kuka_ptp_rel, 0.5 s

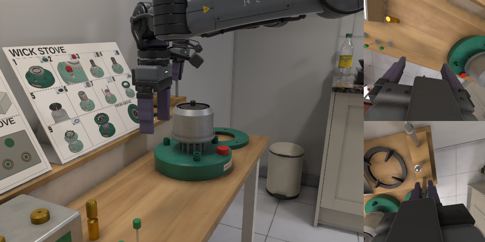R joints 12 0 5 77 -1 -81 -8, 528 -281 219, 14 0 -99, 7 -100 1, 20. L joints -27 -7 22 114 -50 -85 41, 242 290 212, 0 0 -100, 24 -97 0, 94. Torso joints 745. Base. Camera -135 834 400, 48 -83 -27, -87 -50 0

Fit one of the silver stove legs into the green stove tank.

R: PTP_REL {A1 -0.10, A2 -0.03, A3 0.00, A4 1.33, A5 -0.03, A6 -1.22, A7 0.03}
R: GRIP(0.0)
